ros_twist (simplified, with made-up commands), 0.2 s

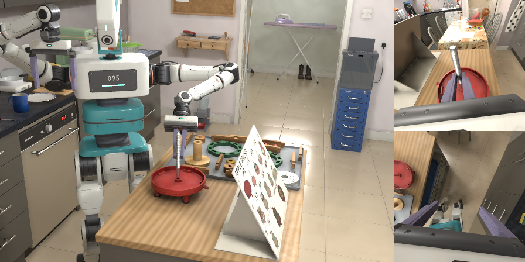R 360 -230 1260, 0 0 -100, -34 -94 0, 128. L 565 187 1026, 78 -26 -57, -32 -95 -1, 15. Base. Camera 1996 -168 1679, -90 27 -35, 28 96 2

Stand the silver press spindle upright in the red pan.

right_twist: {linear: {x: 0.000, y: 0.000, z: 0.000}, angular: {x: 0.00, y: 0.00, z: 0.00}}
right_gripper: {position: 0.128}
left_twist: {linear: {x: 0.001, y: 0.000, z: -0.021}, angular: {x: 0.00, y: 0.00, z: 0.00}}
left_gripper: {position: 0.000}
cmd_vel: {linear: {x: 0.000, y: 0.000}, angular: {z: 0.00}}
